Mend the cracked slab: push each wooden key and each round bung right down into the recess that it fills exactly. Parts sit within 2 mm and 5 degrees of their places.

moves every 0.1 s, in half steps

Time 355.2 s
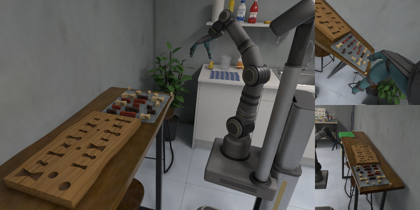C525 R562560523500600500408500540081t513490603i520589604m505589605e611566464

R499500502
hold
Ri501500500
Rm501500500
Ri502500500m502500500
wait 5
R499494502
R499480502e499482502
R499462502e499464502
R498446503e498448503
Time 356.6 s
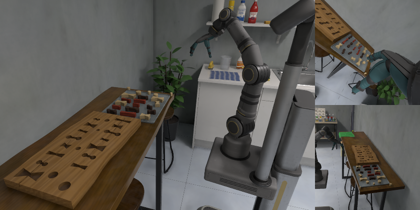C525 R562557523500600500408500540081t513490603i520589604m505589605e611564464

R498436503e496442507
R499436502e496442507
R499444502e500444500
R497462501e505450492
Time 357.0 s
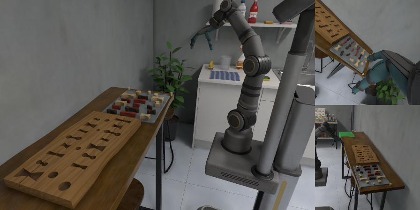C525 R562547523500600500408500540081t513490603i520589604m505589605e610555465

hold
hold
R499498502
hold
hold
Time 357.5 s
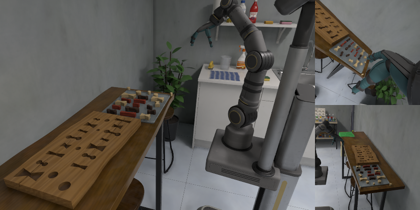C525 R562545523500600500408500540081t513490603i520589604m505589605e611551464

R505520519500510500500t500503501i500494501m500497500
R509544539500520500500t500508501i500489501m500491500
R518572563500534500500t500511501i500486501m500488500
R522590578500542500500t500512500i500488500m500488500
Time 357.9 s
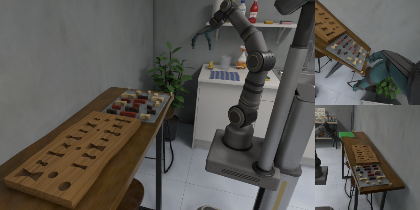C525 R563550527499600500412499548071t513497605i520578606m505582605e612551461

R527602585500548500500t500511500i500489500m500488500
R530606589500552500500t500511500i500489500m500488500
R530606589501552498500t500513500i500490500m500488500
R531606590501552498500t500507500i500495500m500495500
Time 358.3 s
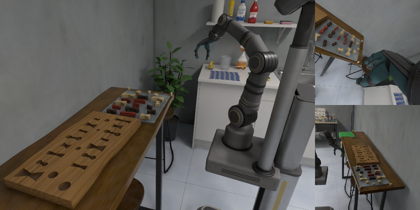C525 R568567541499600500428500570044t513510605i520565606m505568605e613551459

R531606590501552498500t500504500i500497500m500495500
R533604591503552499500t500503500m500497500
R532602593503554499500t500504499i500496499m500497499
R532598593503554499500t501517496i499491498m500491497
